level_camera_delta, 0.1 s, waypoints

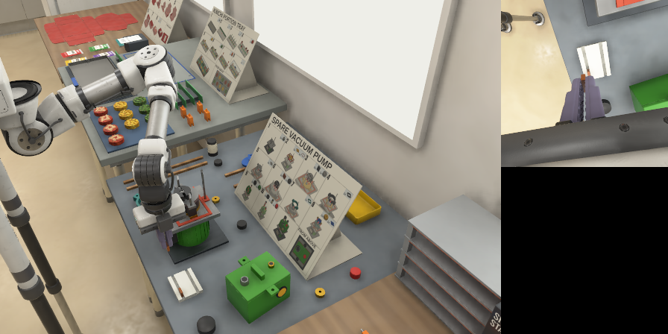R -235 794 759, 0 100 0, 88 -1 47, 5. Base. Camera 953, -2 60 80, 100 3 0

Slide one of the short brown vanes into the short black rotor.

R500431506500501500495 B500500500
